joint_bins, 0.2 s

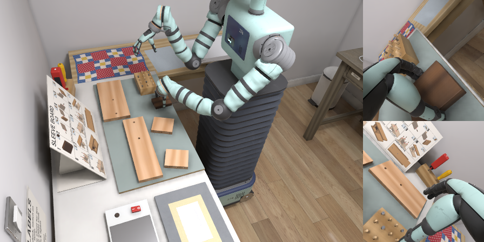R joints 33 -10 16 129 61 -163 58, 432 -229 1111, 0 0 -100, 100 0 0, 81, tips 13 -10 103, 18 89 104, 3 89 105. L joints 41 7 -51 76 75 -73 -13, 394 -100 886, 0 0 -100, -5 100 0, 64, tips 13 2 105, 18 -75 106, 4 -76 105. Torso joints 369. Base. Camera 746 980 1867, -29 -65 -70, -93 36 5

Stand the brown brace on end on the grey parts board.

128 128 128 128 128 128 128 255 128 128 128 128 128 128 128 128 128 128 128 128 128 128 128 128 157 128 128 128 128 128 128 128 128 128 128 128 128 128
